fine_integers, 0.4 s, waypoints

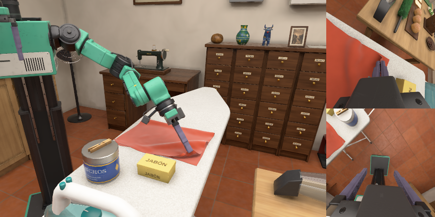R 330 6 1199, 0 0 -100, 0 -100 0, 80. L 589 515 910, 55 30 -78, 83 -27 49, 2. Camera 1132 210 1309, -86 34 -38, 37 93 0
33040,634,119927,31407,-2,-13,8000,58863,51534,90963,21927,18167,9794,188

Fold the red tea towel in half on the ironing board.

33039,638,119928,31418,0,-14,8000,60061,51271,90763,21938,18165,9850,2144
